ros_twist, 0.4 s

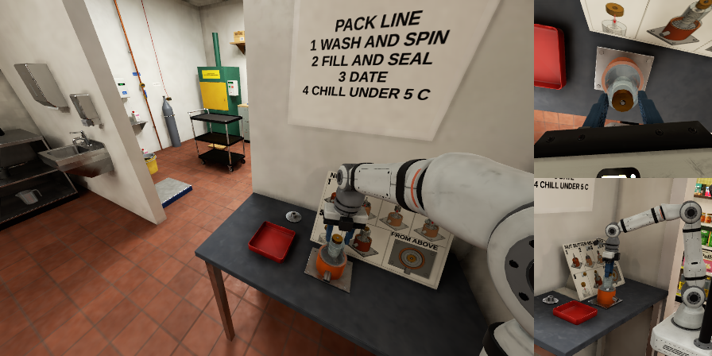R 453 175 158, 0 -1 -100, 27 -96 1, 45. Base. Camera 4 192 609, 76 40 -51, 47 -89 0

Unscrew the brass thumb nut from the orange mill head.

twist: {linear: {x: 0.000, y: 0.000, z: 0.000}, angular: {x: 0.00, y: 0.00, z: -0.60}}
gripper: {position: 0.045}
cmd_vel: {linear: {x: 0.000, y: 0.000}, angular: {z: 0.000}}
